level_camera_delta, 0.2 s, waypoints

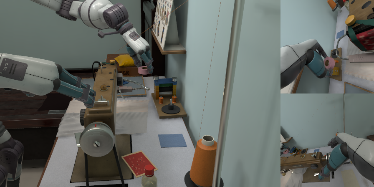R -186 240 537, 14 71 69, 98 0 -20, 119, tips 21 -14 152, 30 130 154, 6 130 155. L 13 372 1088, 28 94 18, -62 3 78, 31, tips 21 -22 153, 22 -92 155, 9 -55 80. Base. Camera 547, -1 41 91, 100 2 0

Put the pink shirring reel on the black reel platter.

R501501499500500500500t500500500i500500500m500500500 L547511459500500499485t502483497i502516497m500500500 B500500500
